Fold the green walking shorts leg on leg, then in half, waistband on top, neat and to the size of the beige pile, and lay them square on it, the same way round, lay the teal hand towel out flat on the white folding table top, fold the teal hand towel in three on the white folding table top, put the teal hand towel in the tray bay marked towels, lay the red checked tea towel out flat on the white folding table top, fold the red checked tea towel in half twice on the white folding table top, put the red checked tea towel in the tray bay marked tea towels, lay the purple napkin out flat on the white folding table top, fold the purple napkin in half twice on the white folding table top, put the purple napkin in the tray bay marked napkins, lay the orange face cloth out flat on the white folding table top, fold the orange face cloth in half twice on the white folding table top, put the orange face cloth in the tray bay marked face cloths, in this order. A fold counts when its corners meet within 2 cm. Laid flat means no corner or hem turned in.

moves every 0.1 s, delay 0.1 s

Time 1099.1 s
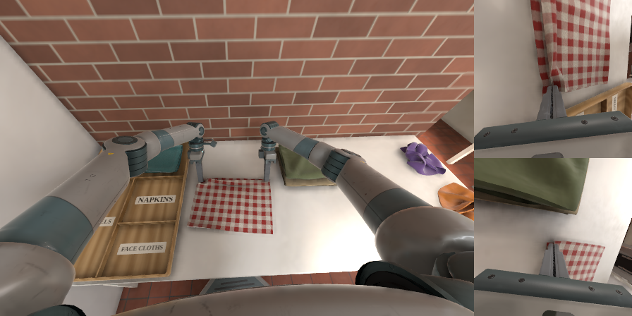C551 R536692367502590457505457410002e581610327 L451693366502590457505456410002e422593324 E493551

L499500508
L499500506
hold
hold
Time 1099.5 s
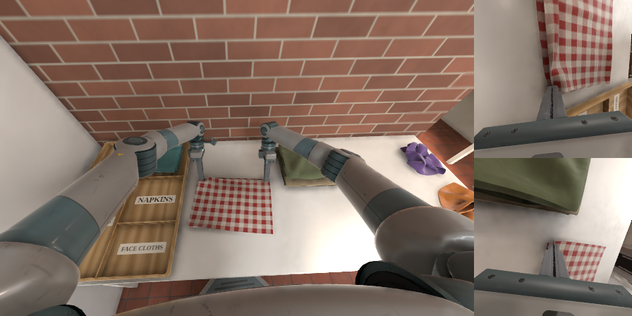C551 R536693367502590457505457410002e580610327 L451693369502590456505456410002e427595324 E493551

L499498498
hold
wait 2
R500498503500500500514 L499497502500500500512
R499496507500500500529 L499496506501500500529
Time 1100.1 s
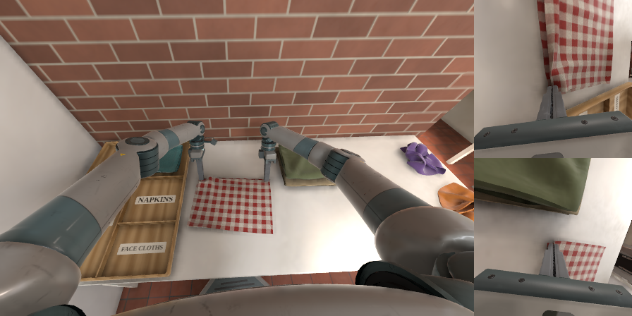C551 R536693367502590457505457410002e580610327 L451693369502590456505456410002e428595324 E493551

R498495511503500500500 L500494510504501500500
R498494512507500500500 L500493511508501501500
R498492511512500500500e515495499 L499491510511500501500e464482503
R499489507515500500500 L498488506514500501500
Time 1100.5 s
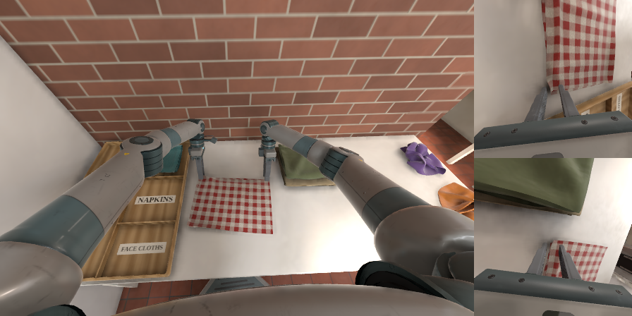C551 R535692370502591459504459409031e579609328 L451692372502591459504459409031e429594325 E493551

R500485503517500501500 L498485502516500500500
R499479498518500501504 L500478496518500500504
R499475494517500501500 L501475491518500500500
R498474491515500501497 L501474488515500499497
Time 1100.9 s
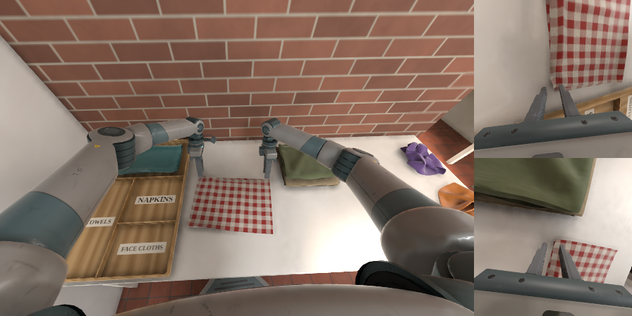C551 R536687372502597477505477403035e593608324 L450687374500597477504477403035e407582324 E493551

R499478491511500501500 L501479488511500499500
L500486492
R499493496
hold
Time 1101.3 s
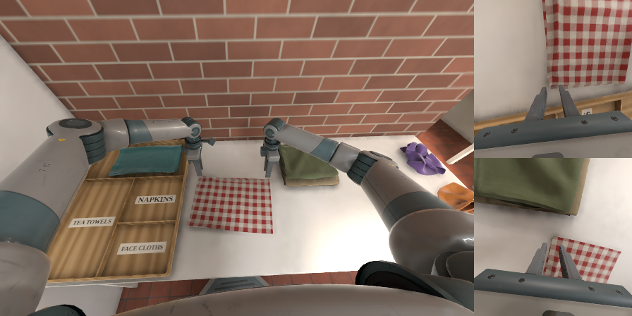C551 R535681371501599489505489401032e599607323 L451682372500599489504489401032e398577323 E493551

hold
hold
hold
hold
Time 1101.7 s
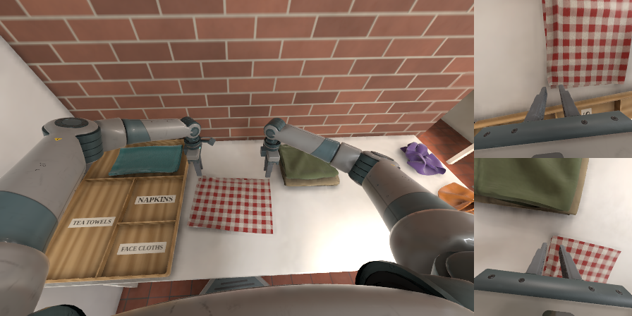C551 R535681370501599489505489401032e600607322 L451681372500599489504489401032e397577322 E493551

R500499499
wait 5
R499499500 L498499499
hold
hold
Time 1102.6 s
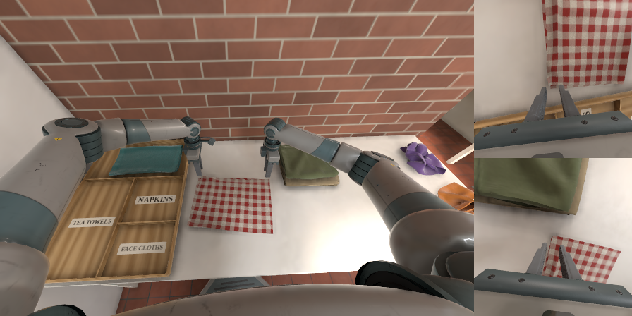C551 R535681370501599489505489401032e599607322 L451681372500599489504489401032e397577323 E493551

hold
hold
R498497499501496500500 L500498497501498500500
R497496499501491501500 L500497496501497500500
R495494500501484501500 L500496495502495500500
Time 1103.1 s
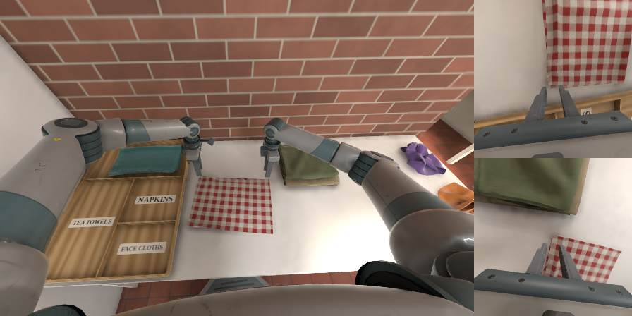C551 R535681370501599489507489401032e599607322 L450681372500599490505490401032e397577322 E493551

R494493500501480501500 L500495493502494500500
R492492500502477501500 L500494492502493500500
R491492500502476501504e494491508 L499494491501493500500
R490493500502475501500 L498494491501493501500
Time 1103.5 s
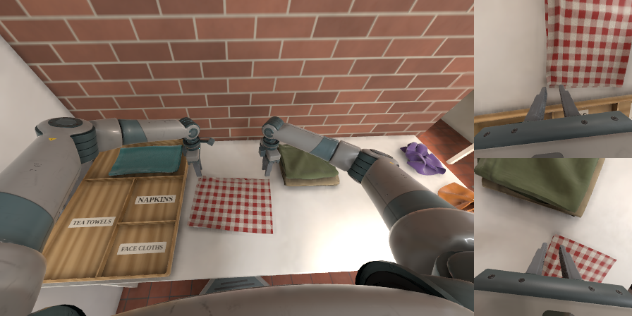C551 R533679371502600491524491403032e599605323 L450680370501600491511491401032e395576322 E493551

R490493501501475502500 L498494490501493501500
R490494501501475502497 L498494491502493501500
R490493500501475502500 L499495491502493500500
R489494499501475501500 L499495491502493500500
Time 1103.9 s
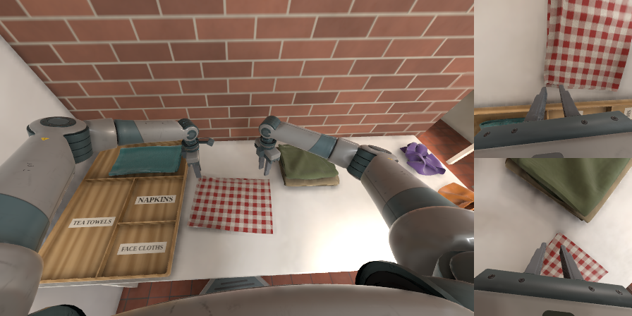C551 R530678371502600493552493415033e597603326 L450678367501600493519493402032e391574320 E493551

R489494499501475501500 L498495490502493500500
R489494500502475501500 L498495489502493500500e494495498
R490494501502476501500 L497495489501492500504
R490494500502476502500 L498495488501492500500
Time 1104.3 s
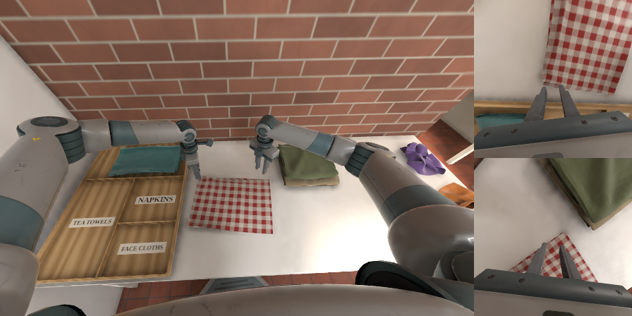C551 R527676371502600495571495430033e596602327 L450677365501600495526495404032e389573319 E493551

R489494500501475502505 L499496488501492501497
R488494500501475502500 L500496488502493501500
R487494501501475501500 L500496489502493501500
R487495501502475501500e491493509 L499497490502493500500
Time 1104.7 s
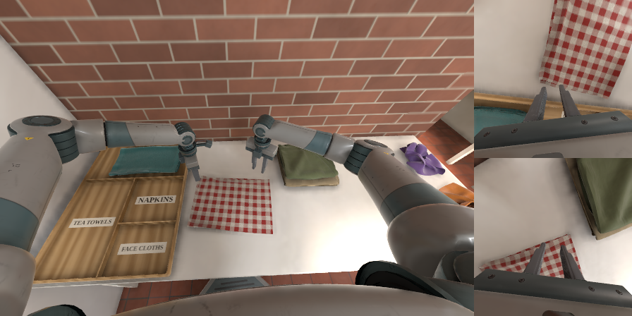C551 R523675372501600497589497454038e594600329 L449677361500600497535497406033e386572318 E493551

R487495500502475501500 L499497489502493500500
R487496500502475501500 L498498489501493500500
R486495500501476501503 L498498489501493501504
R487497500501476501500 L498499489501492501500
